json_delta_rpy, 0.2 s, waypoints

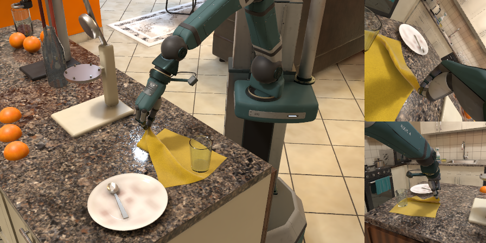R 473 -387 67, -7 -12 -99, 84 -55 1, 0, tips 16 39 123, 17 53 123, 7 45 63. Camera 1475 -203 758, -83 -7 -56, -8 100 0

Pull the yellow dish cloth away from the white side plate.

{"arm": {"position": {"x": -25.8, "y": 17.7, "z": -18.6}, "rotation": {"roll": 0.0, "pitch": 0.4, "yaw": 0.0}, "thumb": {"thumb_x": 1.0, "thumb_y": 10.9, "thumb_z": -4.0}, "index": {"index_x": 1.5, "index_y": -8.7, "index_z": -3.2}, "middle": {"middle_x": 0.0, "middle_y": 0.0, "middle_z": -0.1}}}
